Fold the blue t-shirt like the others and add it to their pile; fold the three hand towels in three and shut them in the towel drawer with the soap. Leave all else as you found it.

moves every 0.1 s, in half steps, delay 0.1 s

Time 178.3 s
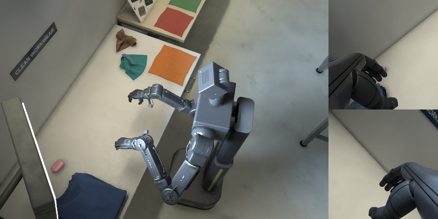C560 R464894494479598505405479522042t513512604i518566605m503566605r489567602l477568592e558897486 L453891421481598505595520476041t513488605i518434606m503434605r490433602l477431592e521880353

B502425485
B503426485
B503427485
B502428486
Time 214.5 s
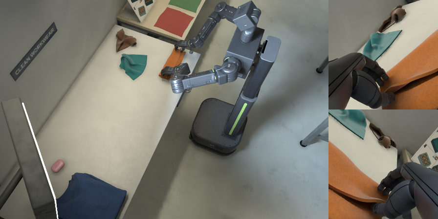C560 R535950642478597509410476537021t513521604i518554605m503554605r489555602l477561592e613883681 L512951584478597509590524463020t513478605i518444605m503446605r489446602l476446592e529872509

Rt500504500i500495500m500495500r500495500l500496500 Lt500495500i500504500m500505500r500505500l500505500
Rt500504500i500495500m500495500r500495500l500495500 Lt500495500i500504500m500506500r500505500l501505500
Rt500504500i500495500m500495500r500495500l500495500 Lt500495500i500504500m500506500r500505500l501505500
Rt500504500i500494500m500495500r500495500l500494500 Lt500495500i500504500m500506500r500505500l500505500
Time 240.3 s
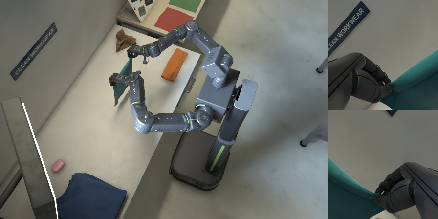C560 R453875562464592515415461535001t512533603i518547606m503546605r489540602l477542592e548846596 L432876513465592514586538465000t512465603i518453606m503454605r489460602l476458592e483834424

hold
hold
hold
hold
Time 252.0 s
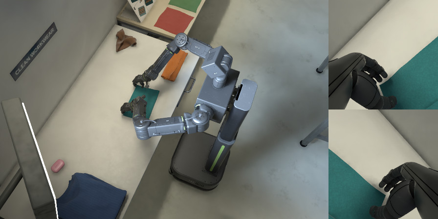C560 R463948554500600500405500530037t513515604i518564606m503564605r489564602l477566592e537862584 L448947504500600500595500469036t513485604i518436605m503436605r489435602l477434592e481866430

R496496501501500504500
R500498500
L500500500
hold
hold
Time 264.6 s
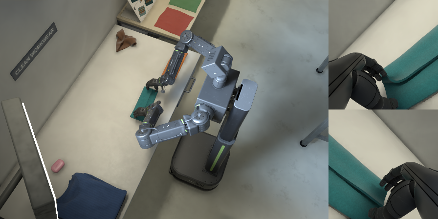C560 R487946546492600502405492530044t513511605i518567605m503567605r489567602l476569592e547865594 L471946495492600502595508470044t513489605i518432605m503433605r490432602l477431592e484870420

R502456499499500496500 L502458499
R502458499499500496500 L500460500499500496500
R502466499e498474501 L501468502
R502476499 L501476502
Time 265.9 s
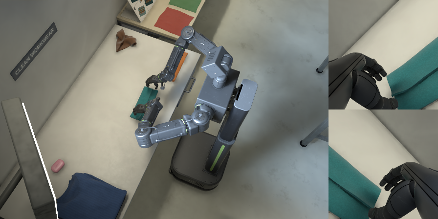C560 R487937546495600501405495531044t513511605i518567605m503567605r489567602l476569592e547858596 L471937495495600501595505470044t513489605i518432605m503433605r490432602l477431592e483864419

B511463499
B514453499
B516445498
B517440498
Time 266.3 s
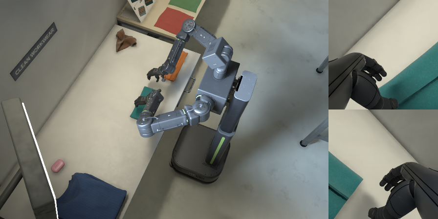C560 R489937565495600501405495531044t513511605i518567605m503567605r489567602l476569592e549858611 L472937514495600501595505470044t513489605i518432605m503433605r490432602l477431592e484864434

B517439499
B516442499
B515447498
B513455498
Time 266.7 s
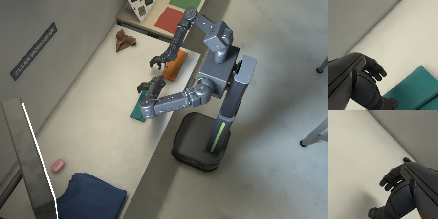C560 R492937589495600501405495531044t513511605i518567605m503567605r489567602l476569592e552858637 L475937538495600501595505469044t513489605i518432605m503433605r490432602l477431592e487864461

B510465499
B506478500
B503491500
hold
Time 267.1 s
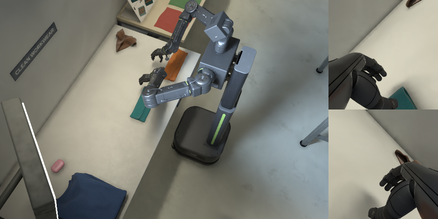C560 R494938606495600500405495532044t513511605i518567605m503567605r489567602l476569592e555858653 L477937555495600501595505469044t513489605i518432605m503433605r490432602l477431592e489864477

hold
hold
hold
hold
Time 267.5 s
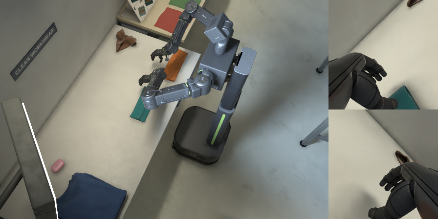C560 R494937605495600501405495531044t513511605i518567605m503567605r489567602l476569592e555858654 L477937554495600501595505469044t513489605i518432605m503433605r490432602l477431592e489864477

hold
hold
hold
R497496508501500502500
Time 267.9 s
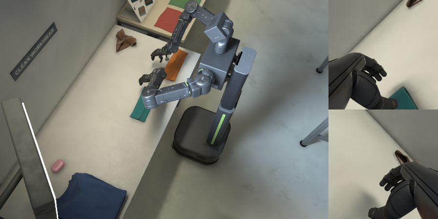C560 R494937605495600501405495532044t513511605i518567605m503567605r489567602l476569592e555858654 L477937554495600501595505469044t513489605i518432605m503433605r490432602l477431592e489864478

R489492522
R476484542502502506500
R465478562503502507500
R454468582505504511500e525480520
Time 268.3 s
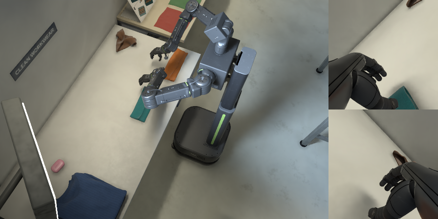C560 R492936609494600501405494532044t513511605i518567605m503567605r489567602l476569592e556857655 L477937554495600501595505469044t513489605i518432605m503433605r490432602l477431592e489864478

R449462597505504513500e528474521
R446460605506504515500
R444460610506504515500
R441460609506504515500
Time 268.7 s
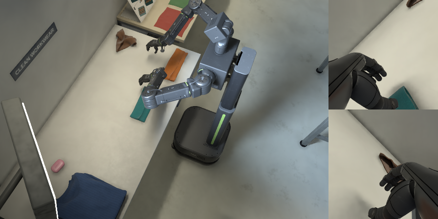C560 R483931624487599504407487533044t513511605i518567605m503567605r489567602l476569592e560854658 L477937554495600501595505469044t513489605i518432605m503433605r490432602l477431592e489864478

R439460610506504515500e517486510
R438460612506504515500e509488505
R437462615507504517500e500490500
R440464607506504515500
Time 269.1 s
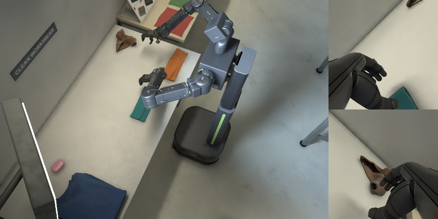C560 R473925642480598507409479535044t513511605i518567605m503567605r489567602l476569592e563852660 L477937554495600501595505469044t513489605i518432605m503433605r490432602l477431592e489864478

R446466594505504513500
R457474570505504511500
R470482547
R485490526
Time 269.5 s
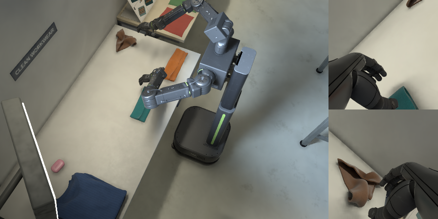C560 R464920656474596510411472536044t513511605i518567605m503567605r489567602l476569592e563850660 L477937554495600501595505469044t513489605i518432605m503433605r490432602l477431592e489864477

hold
hold
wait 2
R496504500t500495500i500505500m500505500r500505500l500505500
R487512499t500492500i500509500m500509500r500509500l501507500
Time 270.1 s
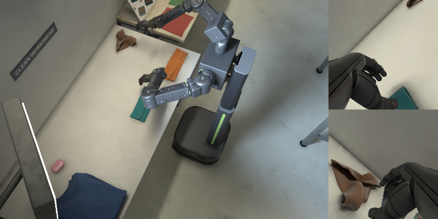C560 R463919659473596511411471536044t513511605i518567605m503567605r489567602l476569592e562851660 L477937554495600501595505469044t513489605i518432605m503433605r490432602l477431592e489864477

R474524500l501505500
R463534500
R454546504l500502499
R450556504
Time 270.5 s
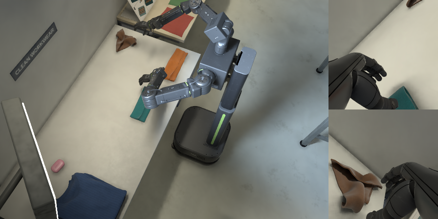C560 R459923659473596511411471536059t512504605i518575605m503575605r489576602l477576592e559853657 L477937554495600501595505469044t513489605i518432605m503433605r490432602l477431592e489864478

R452568505
R460576503e448566443
R469582504e456570440
R479582502503502503500e460574441
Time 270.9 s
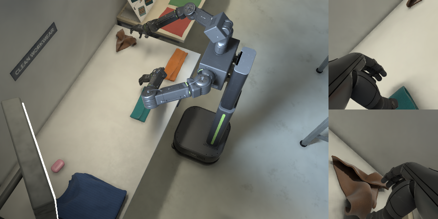C560 R451933660473596510411471536060t513503605i518576605m503576605r489576602l478575592e551862650 L477937554495600501595505469044t513489605i518432605m503433605r490432602l477431592e489864478

R486580502
R491572499
R495558498501500502500
R499540498
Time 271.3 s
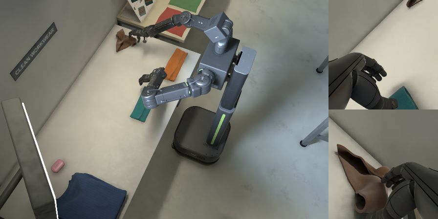C560 R448946661473596512412470537060t513503605i518576605m503576605r489576602l478575592e545872642 L477937554495600501595505469044t513489605i518432605m503433605r490432602l477431592e489864478

R503522497
hold
hold
R504500498
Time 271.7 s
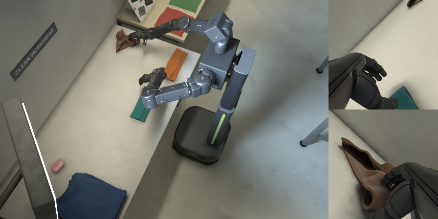C560 R447951661472595511412470536060t513503605i518576605m503576605r489576602l478575592e544877637 L477937554495600501595505469044t513489605i518432605m503433605r490432602l477431592e489864478

hold
hold
hold
Rm501500500
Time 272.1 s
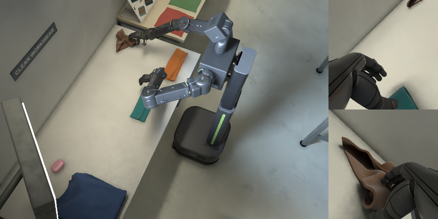C560 R447951661472595512412470536060t513503605i518576605m504576605r489576602l478575592e544878637 L477937554495600501595505469044t513489605i518432605m503433605r490432602l477431592e489864478

hold
hold
R506498498
hold
hold
Rm500499499
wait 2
Ri500498500m499499500r500499500l499501500
Rt500506500i500493500m500494501r500493500l499495500
Rt500511500i500488500m500488501r500488500l499489500
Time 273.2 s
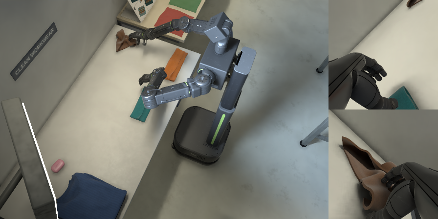C560 R447951661472595512412470536059t513503605i518575605m503575605r489576602l477575592e544878637 L477937554495600501595505469044t513489605i518432605m503433605r490432602l477431592e489864478

Rt500512500i500487500m500488500r500488500l500489500
Rt500510500i500495500m500493500r500495500l500497499
Rt500503500i500496500m500495500r500496500l500498500
Rt500503500
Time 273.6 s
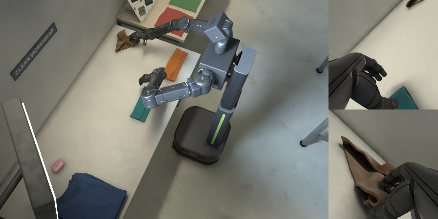C560 R447951661472595512412470536036t513516605i518563605m503564605r489564602l477564592e544878637 L477937554495600501595505469044t513489605i518432605m503433605r490432602l477431592e489864478

Rt500504499i500497499m500498499r500494500l500495500
Rt501513497i500493499m500496499r500494500l500495500
Rt502520495i500489498m500493499l500496500
Rt501517495i500490498m500493499r500497500l500497500
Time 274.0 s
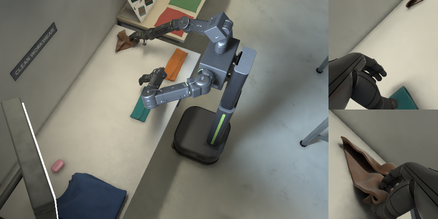C560 R447951661472595512412470536024t513524603i518558605m503561605r489558602l477559592e544878637 L477937554495600501595505469044t513489605i518432605m503433605r490432602l477431592e489864478

Rt500509498r500497500l500496500
Rt500501500i499496499r500496500l500496500
Rt500497501i500498500m500498500
Rm500497500r500497500l500498500
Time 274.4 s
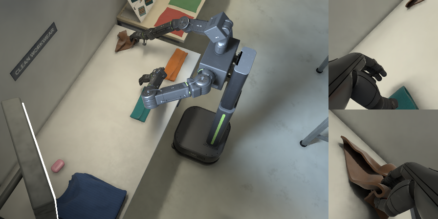C560 R447951661472595512412470536013t513530602i518554604m503558604r489554602l477555592e544878637 L477937554495600501595505469044t513489605i518432605m503433605r490432602l477431592e489864478

Rt500506499i500495500m500496500l500498500
Rt501513496i499492498m500494499
Rt501514495i499491497m500494498r500498500l500498500
Rt501513495i500491497m500493498r500497500l500498500
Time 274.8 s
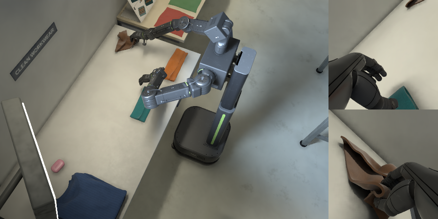C560 R447951661472595512412470536010t513531602i517552604m503555605r489551602l476553592e544878637 L477937554495600501595505469044t513489605i518432605m503433605r490432602l477431592e489864478

hold
Ri500491498
Rl500499500
Rt501513495i499490497m500495499r500498500
Rt501514495m500495499l500498500
Ri499490497m500494499
Rt501515494r500498500
Ri500489496l501498500
Rm501494498r501497499
R506500500i500489496l500499500
Rt501516494
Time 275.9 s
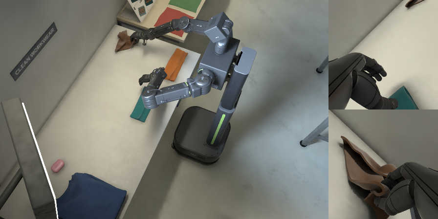C560 R447951661472595512412470536008t514531603i518551605m503552605r489547603l477548592e544878637 L477937554495600501595505469044t513489605i518432605m503433605r489432602l477431592e489864478

hold
hold
R510500494m500493498r500498500l500499500 L499496498
R516498487499502498500i499488496 L497492497
R528498478498504496500 L490484491501500502500
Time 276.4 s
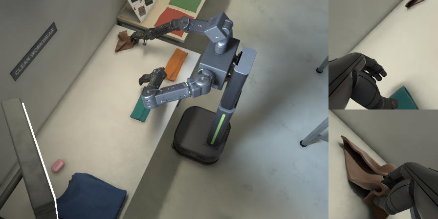C560 R448951661472595512412470536007t514532603i518551605m504552605r490547602l477547592e544878638 L477937554495600501595505469044t513489605i518432605m503433605r490432602l477431592e489864478

R540498466498506496500t501516493 L485478485502502504500
R553496450498506494500t501517493 L477470481
R562494440496508495500i499488496e530478546 L473466481502504506500
R562494431495508493500r500498499 L470466484
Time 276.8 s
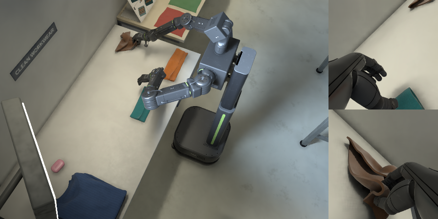C560 R452951656474596512412472539007t514531603i518551605m503551606r490546603l477547592e549875644 L475934552494600502595506468044t513489605i518432605m503433605r490432602l477431592e489862475

R561494427495510493500m500493497l500499500 L469470493502504506500
R559496424495510493500i500487496 L470474500
R557498422496508495500 L472478505
R556498421498508496500t502518493r500498500 L475480508501504502500
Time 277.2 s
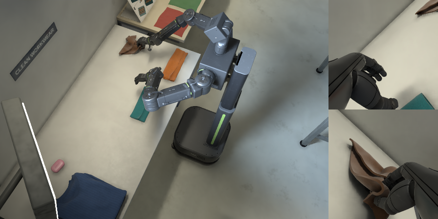C560 R462950645478597511414475544007t513531603i517550605m503550605r489546602l477546592e553872649 L469930551492600503594509467044t513489605i518432605m503433605r490432602l477431592e490860471

R554498417498508496500l500499500e503500501 L476482510
R551500414498508496500r500498500e492504492 L474482511
R546502412498508494500t502519492m501493497r500498499e488508486 L472482511500504500500
R540504408498508494500m501493498e483512479 L469486513
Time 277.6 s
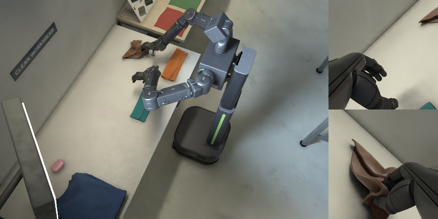C560 R470950633480597511415477548006t513531604i518549606m503550605r489545603l477545592e554872651 L465927552491600503593510465044t513489605i518432605m503433605r490432602l477431592e490858471

R536502405497508497500e475514471 L466488512500504500500
R532500409498508496500i499487495 L466492512
R524500417498508496500r501498500l500499500 L468494511501504502500
R518500434t502520492 L474496511e494492518
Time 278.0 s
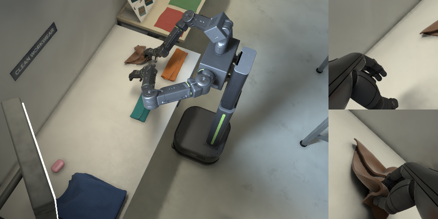C560 R476950618482598511417479552006t513531604i518549606m503549605r489544602l477545592e551874647 L460925554492600503593509463044t513489605i518432605m503433605r490432602l477431592e489856473

R513502453499504498500 L482496509e495494515
R510502472m500493497
R505500487
Rr500498499 L501498502
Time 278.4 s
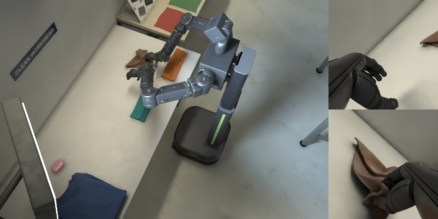C560 R478950610484598511418480554006t513531604i519549606m503549606r490544603l476544592e548876643 L456925556491600504592510462044t513489605i518432605m503433605r490432602l477431592e489855475

hold
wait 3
Rt501518493i498489496m501494498r500500499l500501500
Rt500506497i499499498m500502499r499508501l499508501
Rt499489500i499512500m500513500r500519501l499517501
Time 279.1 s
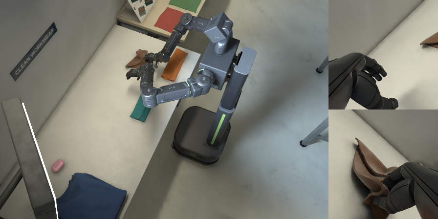C560 R478950609484598511418480554006t513531604i518549606m503549605r489544603l476544592e548876643 L456925556491599504592510462044t513489605i518432605m503433605r490432602l477431592e489855475

Rt499480501i500518500m500518500r500521500l500523500
Rt500479501i500517500m500517500r501515499l501518499
Rt500487500i500511499m500513499r501509499
Rt500496499i500503499m500508499l501504499
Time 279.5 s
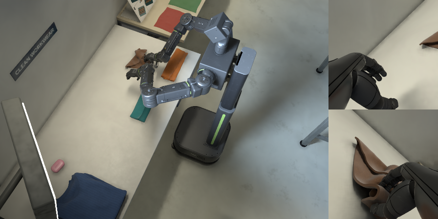C560 R478950609484598511418480554039t512514605i518566606m503565605r489565603l476566593e548876643 L456925556491599504592510462044t513489605i518432605m503433605r490432602l477431592e489855475

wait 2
Rm501501501
Rm501499501
hold
Ri500499501m500498501
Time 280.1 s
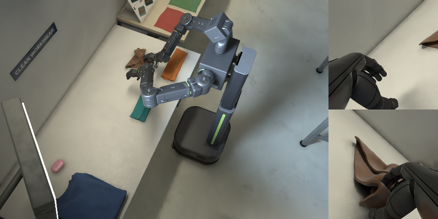C560 R478950609484598511418480554047t513511604i518569605m504572605r490569602l477570592e548876643 L456925556491599504592510462044t513489605i518432605m503433605r490432602l477431592e489855475

Rm500498501
Rm500497500
hold
Rm499497500
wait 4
R500500500m500499499
hold
hold
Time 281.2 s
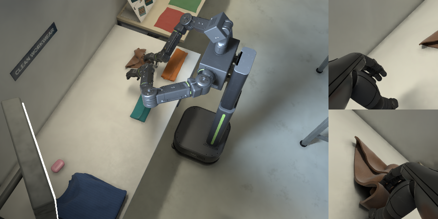C560 R478950609484598511418480554045t513511604i518568606m503568605r490569602l477570592e548876643 L456925556491599504592510462044t513489605i518432605m503433605r490432602l477431592e489855475

hold
R501488502 L501500508
R501474502m501500500 L499502518
R504450505 L495504535
R508430508497500499500e505458522 L491506547
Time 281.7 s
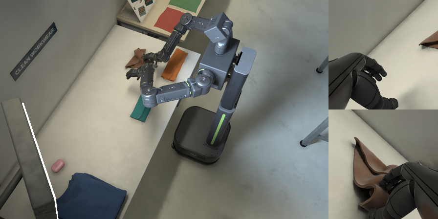C560 R477949609484598511418480554045t513511604i518568606m503568605r490569602l477570592e548876643 L456925557491600504592510462044t513489605i518432605m503433605r490432602l477431592e488856476

R511418515497498499500 L489508557
R511418526497492497500 L488510561
R515426546498488496500 L486512560
R519434566498484496500 L484512556
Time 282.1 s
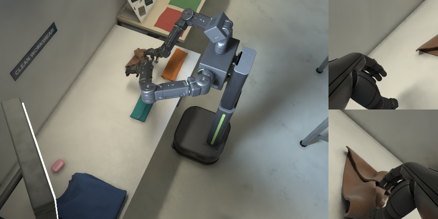C560 R478938611484598510418481553045t513511604i518568606m504568605r490569602l477570592e550869648 L454926565491600504592510462044t513489605i518432605m503433605r490432602l477431592e487857484

R523442592498482496500e572448565 L483512553
R527448612498480496500e589446569 L483512548
R530460624498482496500e596452564 L486512540
R528470625497484497500e594464554 L486510530
